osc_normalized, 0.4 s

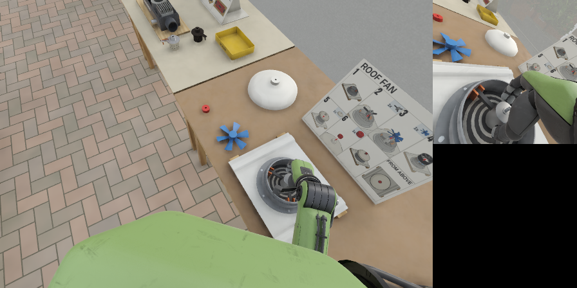R 386 -165 85, 0 0 -100, 100 -3 0, 56, tips 15 11 124, 24 82 126, 6 82 125, -10 40 64. Base. Camera 111 17 767, 44 12 -89, 26 -96 0

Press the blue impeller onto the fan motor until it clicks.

[-0.003, 0.001, 0.107, -0.003, 0.015, 0.000, -0.17, 0.000, 0.000, 0.000, 0.000, 0.000, 0.000, 0.000, 0.000, 0.000, 0.000, 0.004, 0.009, 0.000, 0.000, 0.000]
